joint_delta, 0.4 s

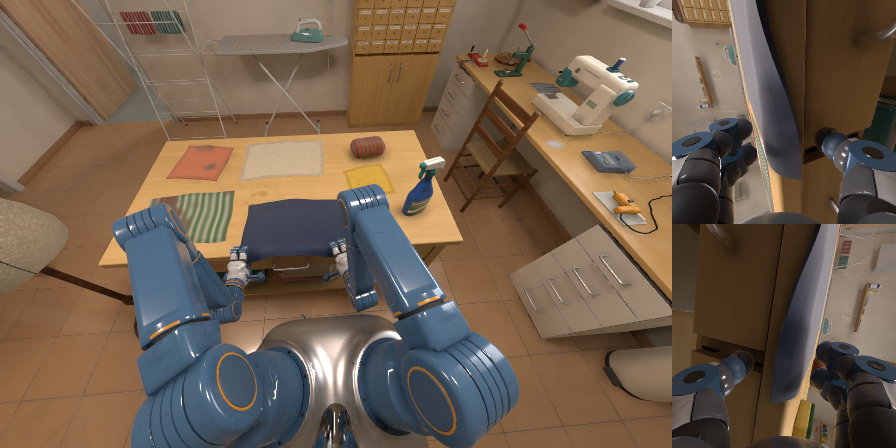R joints -16 90 -16 124 -1 -98 -4, 430 -42 852, 89 28 -36, 34 11 93, 56, tips 0 -40 116, 15 39 117, -15 39 117. L joints 27 74 -20 122 -29 -92 -11, 429 304 853, 93 0 -36, -36 0 -93, 56, tips 0 40 116, 15 -38 117, -15 -38 117. Torso joints 291. Camera 51 -5 1613, 56 -4 -83, -7 -100 0

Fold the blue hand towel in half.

R500499500502500499500489t500506500i500494500m500494500 L500500500501500500500489t500494500i500505500m500505500
